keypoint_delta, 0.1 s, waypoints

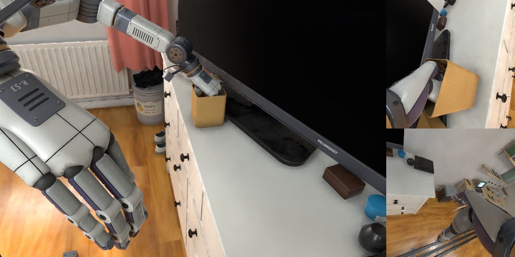R -102 248 209, 0 100 0, 93 0 -38, 96, tips 15 -12 123, 21 106 124, 4 106 125, -13 107 122, -28 104 102. L 69 589 894, 10 98 17, -86 0 51, 43, tips 16 -6 125, 15 -83 126, 6 -45 62, -10 -43 56, -22 -42 51. Camera 634, 2 60 80, 100 -3 0

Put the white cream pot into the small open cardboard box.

R500500501500500499500500499 L500489501496501502503501496t500501500i500501500m500501501r500501500l501501501
